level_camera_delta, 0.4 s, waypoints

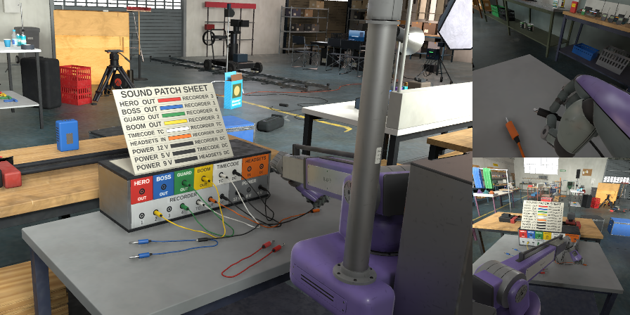R 330 694 1801, 21 88 42, 89 0 -45, 0, tips 17 38 103, 19 57 105, 7 32 70, -8 29 64, -17 31 57. Base. Camera 751, 1 28 96, 100 -4 0

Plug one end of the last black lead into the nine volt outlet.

R529512500500511500501t501499499i500497498m500501506r499501504l501500505 B500500500
